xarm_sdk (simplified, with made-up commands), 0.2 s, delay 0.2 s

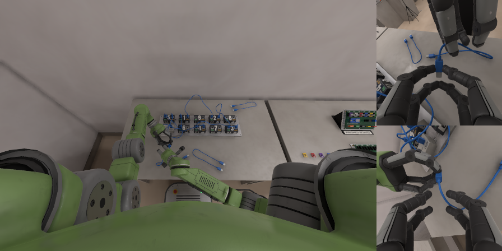R 329 141 112, 51 43 -75, -50 -56 -66, 27, tips 18 -21 147, 18 21 147, -18 21 147, -18 -22 147. L 399 125 82, -50 -56 -66, -45 82 -35, 8, tips 19 11 145, 18 -13 145, -18 -5 145, -18 4 145. Base. Head 0 60. Camera 99 1 842, 49 0 -87, 0 -100 0
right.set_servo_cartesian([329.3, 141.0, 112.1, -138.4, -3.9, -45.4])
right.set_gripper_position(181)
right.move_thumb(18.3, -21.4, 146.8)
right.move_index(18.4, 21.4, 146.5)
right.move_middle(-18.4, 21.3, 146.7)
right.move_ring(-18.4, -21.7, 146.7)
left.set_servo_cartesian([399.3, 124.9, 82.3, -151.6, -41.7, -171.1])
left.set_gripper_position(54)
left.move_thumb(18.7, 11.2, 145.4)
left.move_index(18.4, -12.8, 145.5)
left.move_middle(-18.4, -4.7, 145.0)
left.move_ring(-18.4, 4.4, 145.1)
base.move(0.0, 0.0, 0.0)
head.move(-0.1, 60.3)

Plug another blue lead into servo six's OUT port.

right.set_servo_cartesian([329.6, 140.8, 111.8, -138.5, -3.7, -45.4])
right.move_thumb(18.3, -22.0, 146.6)
right.move_index(18.4, 21.8, 147.0)
right.move_middle(-18.4, 21.6, 146.8)
right.move_ring(-18.4, -22.0, 146.8)
left.set_servo_cartesian([399.2, 124.4, 82.6, -151.7, -41.6, -171.1])
left.set_gripper_position(0)
left.move_thumb(18.7, -18.0, 127.5)
left.move_index(18.4, 28.4, 117.3)
left.move_middle(-18.4, 32.7, 115.6)
left.move_ring(-18.4, -32.6, 116.0)
head.move(-0.2, 60.3)
